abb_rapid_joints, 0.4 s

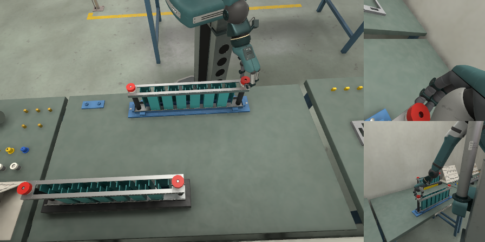R joints -92 29 126 -12 1, 27 492 165, -1 0 -100, -2 100 0, 27, tips 15 25 124, 24 67 125, 6 67 125. Torso joints 736. Base. Camera 420 900 773, -16 -48 -86, -93 38 -4
MoveAbsJ [-92.1,28.7,126.3,-11.9,0.8], vmax, fine, tool0;
g_MoveTo 27.4;
Set_thumb [15.4,24.7,124.3];
Set_index [23.8,67.0,125.4];
Set_middle [6.0,67.3,125.2];
Set_torso [736.0];
Set_base [0.0,0.0,0.0];

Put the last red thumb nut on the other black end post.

MoveAbsJ [-92.2,28.6,126.5,-12.4,0.9], vmax, fine, tool0;
g_MoveTo 34.2;
Set_thumb [15.3,20.3,124.2];
Set_index [24.0,71.5,125.3];
Set_middle [6.0,72.0,125.3];
